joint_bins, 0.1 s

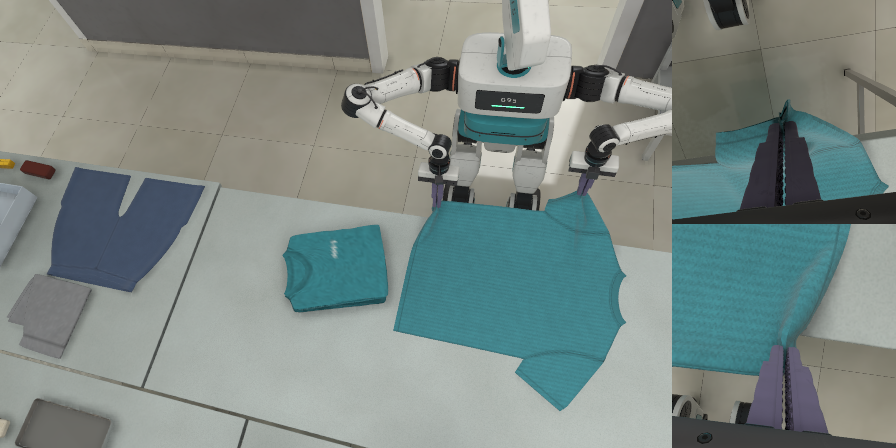R joints 116 48 -121 132 -100 69 -95, 394 -189 866, 26 -1 -97, -1 -100 0, 4. L joints 118 70 -103 136 -78 91 -117, 327 264 942, 9 0 -100, 3 100 0, 4. Torso joints 301. Base. Camera 1277 -41 2540, -40 -26 -88, -23 96 -18

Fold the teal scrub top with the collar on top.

128 126 129 122 135 128 123 3 127 123 129 121 130 129 125 1 128 128 128 128
